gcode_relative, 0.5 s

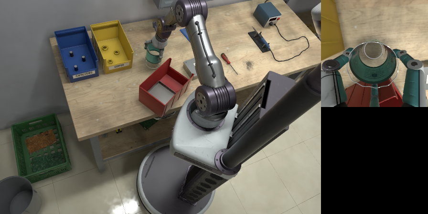R 380 -344 111, 17 -18 -97, -97 -22 -13, 80, tips 0 -50 123, 39 22 123, -39 22 123. Camera 144 508 1052, 8 -51 -86, -92 -37 13

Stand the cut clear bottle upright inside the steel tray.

G91 G1 X-0.2 Y0.6 Z62.7 A0.0 B0.0 C0.0 S65.0
